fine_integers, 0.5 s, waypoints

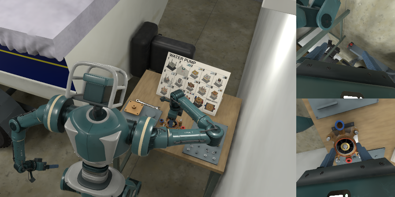R 376 -300 927, 0 0 -100, 99 -10 0, 65. L 82 390 557, 61 -46 -64, 18 87 -46, 110. Base. Camera -761 -391 2283, 67 15 -72, 27 -96 6
37564,-29986,92695,23292,21062,39,6543,8231,39028,55680,70,23628,-6588,11000,0,0,0

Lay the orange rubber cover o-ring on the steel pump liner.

37515,-29971,92286,23301,21058,12,6284,8247,39043,55679,69,23628,-6589,11000,-2,-1,0
